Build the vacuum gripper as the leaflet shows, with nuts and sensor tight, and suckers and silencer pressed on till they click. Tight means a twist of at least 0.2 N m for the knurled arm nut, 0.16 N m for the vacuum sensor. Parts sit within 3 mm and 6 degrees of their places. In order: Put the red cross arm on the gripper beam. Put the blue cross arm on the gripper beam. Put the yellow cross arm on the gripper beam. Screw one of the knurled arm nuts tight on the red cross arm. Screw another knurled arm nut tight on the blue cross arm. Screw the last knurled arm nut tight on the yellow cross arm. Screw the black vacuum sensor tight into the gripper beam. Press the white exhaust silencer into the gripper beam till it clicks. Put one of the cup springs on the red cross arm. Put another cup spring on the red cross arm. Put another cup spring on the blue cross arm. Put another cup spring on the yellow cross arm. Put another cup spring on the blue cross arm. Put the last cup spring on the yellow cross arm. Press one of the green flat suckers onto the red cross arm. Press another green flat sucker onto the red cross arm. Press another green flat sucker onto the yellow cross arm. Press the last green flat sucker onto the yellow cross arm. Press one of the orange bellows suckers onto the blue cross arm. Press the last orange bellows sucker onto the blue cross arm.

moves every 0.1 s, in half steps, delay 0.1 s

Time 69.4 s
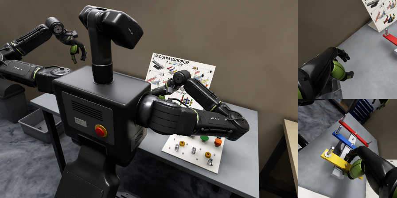C532 R518638447500600500410500544025t515524624i524564625m506564624r490543556l478542551e591616389 L408600503500600500455500410042t515481624i523424625m506424625r490460566l479461559e345585438

R500508497
R500506497
hold
hold
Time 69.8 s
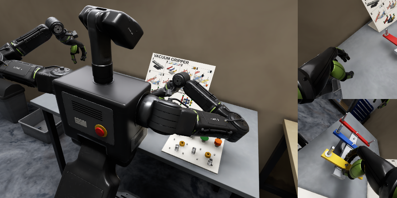C532 R518640447500600500410500544025t515524624i523564625m505564624r490543556l478542551e590617389 L408600503500600500455500410042t515481624i523424625m506424625r490460566l479461559e345585438

hold
R502498499500498500500
hold
Rt500516496i500493498m500493497
Rt500505499i500497499m500498499
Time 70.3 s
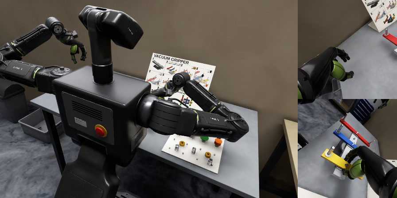C532 R518640447500600500410500544025t515524624i523564625m505564624r490543556l478542551e590617389 L408600503500600500455500410042t515481624i523424625m506424625r490460566l479461559e345585438

Rt500499500i500501500m500501500
Rt500497500i499503500m500503500
Rt501496500i499505500m500505500
Ri500508500m500507500r500498503l500499503
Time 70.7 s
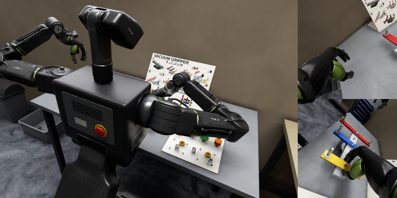C532 R518640447500600500410500544031t515521624i523567625m506567624r490543556l478542551e590617389 L408600503500600500455500410042t515481624i523424625m506424625r490460566l479461559e345585438

Rt500499500i501506500m500505501r500497504
Rr500498507l501498506
Rt500499500i501503500m501503500l500499503
Rm501503500r500499503
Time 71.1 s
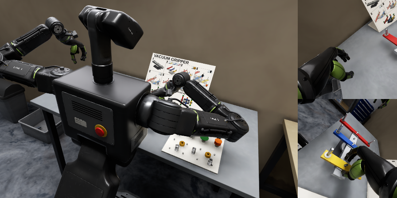C532 R518640447500600500410500544038t515520624i524573625m506573625r490540563l479539556e590617389 L408600503500600500455500410042t515481624i523424625m506424625r490460566l479461559e345585438

Rr500500502l500500502
Rt500499500r500500502
Rr500500502
Rl501500502
R502496496r500500501
R502476496
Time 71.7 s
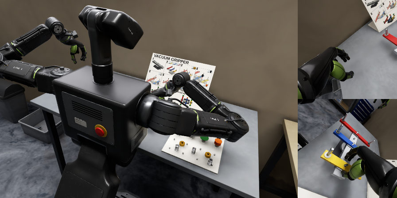C532 R518640447500600500410500544042t515519624i524575625m507575625r490540566l479539559e590616389 L408600503500600500455500410042t515481624i523424625m506424625r490460566l479461559e345585438

R502452499
R500428500e504460525
R502418499
R500430497
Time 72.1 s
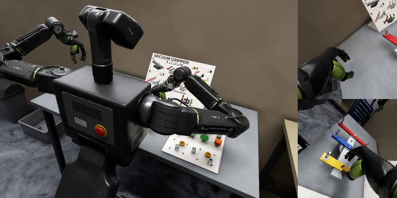C532 R518628447500600501410500544042t515519624i524575625m507575625r490540566l479539559e591609393 L408599503500600500455500410042t515481624i523424625m506424625r490460566l479461559e345585438

R500450497
R503474498
R503490498
hold
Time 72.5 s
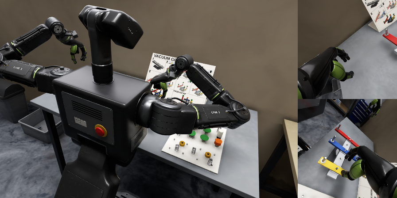C532 R518620447500600500410500544042t515519624i524575625m507575625r490540566l479539559e591606395 L408600503500600500455500410042t515481624i523424625m506424625r490460566l479461559e345585438

hold
B499500501
B492504507
B479510519
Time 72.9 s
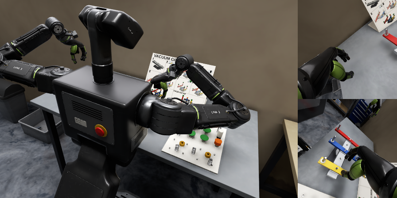C532 R518620447500600500410500543042t515519624i524575625m507575625r490540566l479539559e590606396 L408600503500600500456500410042t515481624i523424625m506424625r490460566l479461559e343585436

B466516532
B456521541
B451523545
B452522544
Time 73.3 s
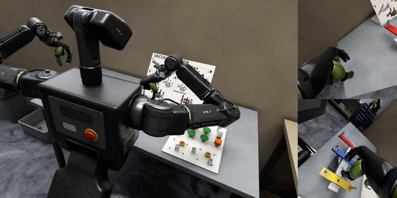C532 R498619441500600501406500534042t515519624i524575625m507575625r490540566l479539559e573606397 L382599485500600500465500406042t515481624i523424625m506424625r490460566l479461559e323585409

R505502504 B459519538
B470514527
B485507513
hold
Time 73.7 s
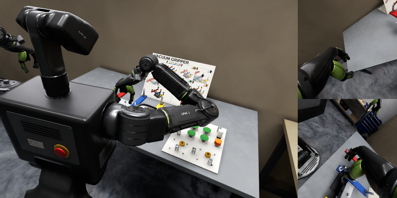C532 R477619431501600501403500524042t515519624i524575625m507575625r490540566l479539559e560606396 L358599464501600501475501403042t515481624i523424625m506424625r490460566l479461559e310585389

hold
hold
hold
hold
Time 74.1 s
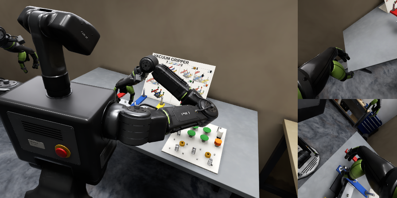C532 R479620434500600500403500525042t515519624i524575625m507575625r490540566l479539559e560606397 L360600466500600500474500403042t515481624i523424625m506424625r490460566l479461559e310585389

hold
hold
hold
hold
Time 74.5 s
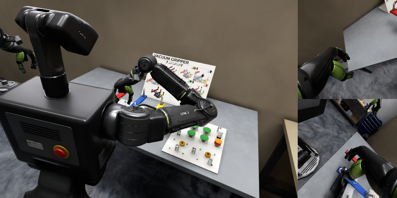C532 R478620433500600501403500524042t515519624i524575625m507575625r490540566l479539559e560606397 L359599465501600500475500403042t515481624i523424625m506424625r490460566l479461559e310585389

E489497
E467493
E445488
E439487
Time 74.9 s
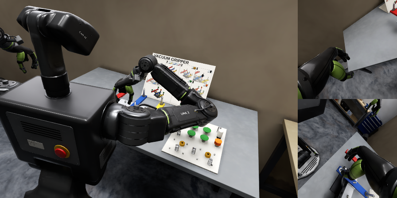C532 R478620433500600500403500525042t515519624i524575625m507575625r490540566l479539559e560606397 L359600466500600500474500403042t515481624i523424625m506424625r490460566l479461559e310585389

E454491
hold
hold
hold
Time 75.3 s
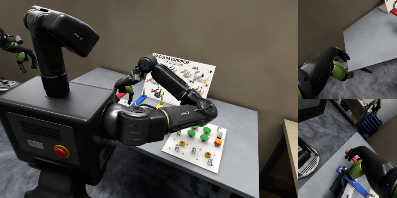C532 R478620433500600500403500525042t515519624i524575625m507575625r490540566l479539559e560606397 L359600466500600500475500403042t515481624i523424625m506424625r490460566l479461559e310585389

hold
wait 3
Rt500497501i499504501m499497499
Rt500488502i497514502m499484489
Rt500478501i496523501m499470470
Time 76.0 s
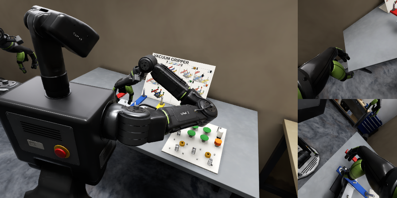C532 R478620433500600500403500525046t515514625i523580626m506570622r490540566l479539559e560606397 L359600466500600500475500403042t515481624i523424625m506424625r490460566l479461559e310585389

Rt500475498i493522498m500474459
Rt500481497i494516497m501486463
Rm501496482
Rm500498493
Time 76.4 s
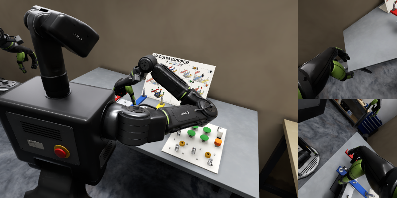C532 R478620433500600500403500525070t515489623i516604624m506544578r490540566l479539559e560606397 L359600466500600500475500403042t515481624i523424625m506424625r490460566l479461559e310585389

Rm500500496
hold
hold
hold
hold
